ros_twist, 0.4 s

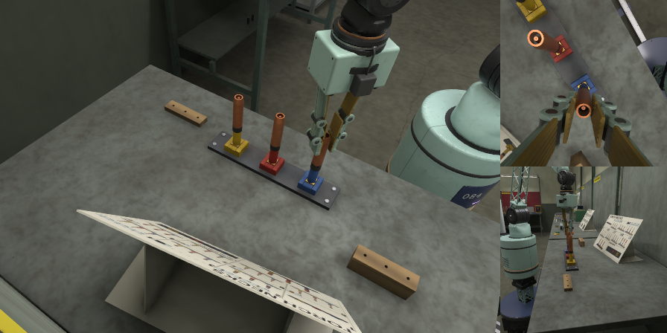R 79 -507 171, 0 0 -100, -7 100 0, 24. Base. Camera 545 -819 699, -62 20 -76, 23 97 6

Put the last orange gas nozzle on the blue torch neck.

twist: {linear: {x: -0.002, y: -0.002, z: -0.005}, angular: {x: 0.00, y: 0.00, z: 0.00}}
gripper: {position: 0.000}
cmd_vel: {linear: {x: 0.000, y: 0.000}, angular: {z: 0.000}}
